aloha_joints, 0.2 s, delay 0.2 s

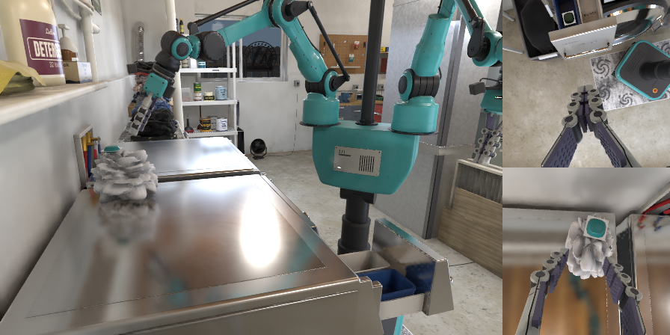R joints 19 46 112 -19 67 41, 726 -497 1224, 27 -41 -87, -83 -55 0, 58. L joints 31 20 135 15 86 -77, 467 366 1181, 18 -18 -97, -71 -71 0, 0. Torso joints 380. Camera 1401 271 1385, -83 -48 -28, -50 87 0
[0.547, 0.345, 2.352, 0.258, 1.507, -1.342, 0.00, 0.331, 0.810, 1.954, -0.333, 1.169, 0.722, 0.50, 0.380]

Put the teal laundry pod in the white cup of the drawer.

[0.547, 0.345, 2.352, 0.257, 1.507, -1.342, 0.00, 0.376, 0.896, 1.893, -0.329, 1.151, 0.691, 0.50, 0.380]
